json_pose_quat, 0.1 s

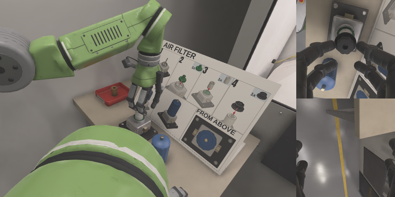R 442 -117 998, 34 8 -94, 92 21 34, 126, tips 18 -74 147, 18 74 147, -18 74 147, -18 -74 147. L 560 200 1004, 0 0 -100, 89 46 0, 30, tips 18 23 147, 18 -23 146, -18 -22 146, -18 23 147. Base. Camera 360 -178 1338, 40 71 -58, 90 -43 8
{"right": {"position": [0.442, -0.117, 0.998], "rotation": [0.109, 0.614, 0.770, 0.136], "gripper": 0.126, "thumb": [0.018, -0.074, 0.147], "index": [0.018, 0.074, 0.147], "middle": [-0.018, 0.074, 0.147], "ring": [-0.018, -0.074, 0.147]}, "left": {"position": [0.560, 0.200, 1.004], "rotation": [0.001, -0.519, -0.855, 0.001], "gripper": 0.030, "thumb": [0.018, 0.023, 0.147], "index": [0.018, -0.023, 0.146], "middle": [-0.018, -0.022, 0.146], "ring": [-0.018, 0.023, 0.147]}, "base": [0.000, 0.000, 0.000]}

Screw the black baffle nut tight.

{"right": {"position": [0.442, -0.117, 0.997]}, "left": {"position": [0.566, 0.207, 1.005], "rotation": [0.001, -0.297, -0.955, 0.001], "ring": [-0.018, 0.022, 0.146]}}
